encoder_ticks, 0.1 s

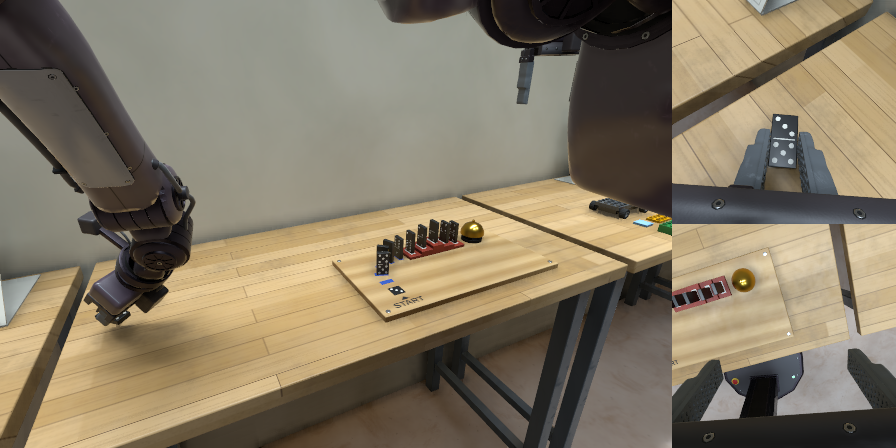R joints 133 34 -117 100 -83 33 149, 481 -173 337, 0 0 -100, 0 -100 0, 110. L joints 34 96 -79 100 -15 -38 -37, 390 643 49, 41 57 -71, 85 -52 7, 24. Torso joints 758. Base. Camera -148 397 379, 91 -19 -38, -22 -98 -2
3557,2437,711,3183,1100,2429,3744,110,2430,3141,1144,3182,1874,1615,1626,24,758,0,0,2048

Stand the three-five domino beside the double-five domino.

3557,2437,711,3183,1100,2429,3744,110,2443,3175,1149,3250,1854,1600,1735,21,758,0,0,2048
